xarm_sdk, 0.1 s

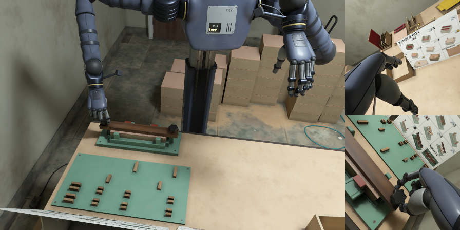R 279 -507 105, 0 1 -100, 100 8 0, 12, tips 1 28 124, 31 65 126, 6 45 69, -10 42 62, -22 41 56. L 576 62 463, 0 0 -100, -100 0 0, 96, tips 15 12 123, 21 -106 124, 4 -106 125, -13 -107 122, -28 -104 102. Base. Camera 1207 -367 902, -75 13 -65, 14 99 3
right.set_servo_cartesian([278.6, -506.7, 104.7, 179.8, -0.3, 94.8])
right.set_gripper_position(105)
right.move_thumb(0.7, 28.3, 124.5)
right.move_index(30.6, 65.1, 125.8)
right.move_middle(6.4, 45.3, 69.3)
right.move_ring(-10.3, 41.7, 61.9)
right.move_little(-22.0, 41.0, 55.6)
left.set_servo_cartesian([575.8, 61.6, 462.9, 179.9, 0.0, -90.0])
left.set_gripper_position(850)
left.move_thumb(15.1, 12.0, 123.1)
left.move_index(21.1, -105.7, 124.2)
left.move_middle(4.0, -106.2, 125.3)
left.move_ring(-12.5, -106.9, 121.5)
left.move_little(-28.1, -104.4, 102.2)
base.move(0.0, 0.0, 0.0)

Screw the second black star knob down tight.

right.set_servo_cartesian([278.2, -507.1, 104.5, 179.8, -0.3, 94.8])
right.set_gripper_position(0)
right.move_thumb(9.2, 35.4, 123.5)
right.move_index(25.1, 57.0, 122.8)
right.move_middle(6.4, 45.3, 68.6)
right.move_ring(-10.3, 41.7, 61.2)
right.move_little(-21.8, 41.1, 55.7)
left.set_servo_cartesian([575.8, 61.4, 462.9, 179.9, 0.0, -90.0])
